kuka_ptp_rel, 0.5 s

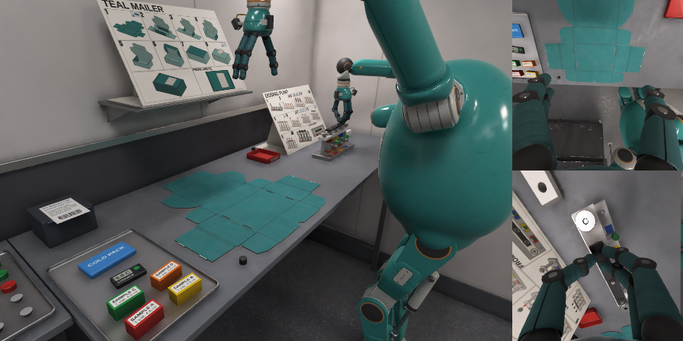R joints 75 74 -59 103 -85 95 65, 442 -304 145, -3 -1 -100, -94 34 3, 5, tips 0 -10 145, 12 14 147, -12 9 146. L joints -14 145 28 79 -39 95 -78, 395 378 398, 1 1 -100, 0 -100 -1, 126, tips 0 75 145, 12 -74 147, -12 -74 147. Torso joints 487. Base. Camera -129 1036 461, 58 -72 -38, -78 -63 0

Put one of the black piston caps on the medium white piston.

R: PTP_REL {A1 -0.74, A2 -0.20, A3 -0.28, A4 0.01, A5 -0.61, A6 -0.75, A7 -0.08}
R: GRIP(0.0)
R: SET_thumb({thumb_x 0.0, thumb_y -3.0, thumb_z 1.4})
R: SET_index({index_x 0.0, index_y 1.0, index_z 0.2})
R: SET_middle({middle_x 0.0, middle_y 1.9, middle_z 0.5})
L: PTP_REL {A1 -0.14, A2 0.10, A3 0.03, A4 -0.10, A5 0.06, A6 -0.02, A7 -0.04}
